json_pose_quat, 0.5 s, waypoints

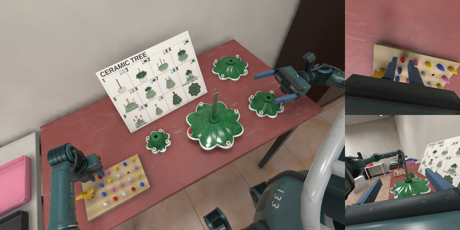R 407 -188 996, 17 98 10, 98 -17 0, 110. L 480 499 849, 0 0 -100, 0 -100 0, 28. Base. Camera 128 231 1518, 56 -13 -82, -43 -89 -15
{"right": {"position": [0.407, -0.188, 0.996], "rotation": [0.477, -0.512, -0.431, -0.569], "gripper": 0.110}, "left": {"position": [0.480, 0.499, 0.849], "rotation": [0.000, 1.000, 0.001, -0.001], "gripper": 0.028}, "base": [0.000, 0.000, 0.000]}

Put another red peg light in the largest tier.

{"right": {"position": [0.407, -0.188, 0.997]}, "left": {"position": [0.480, 0.498, 0.829], "rotation": [0.000, 1.000, 0.002, 0.000]}}
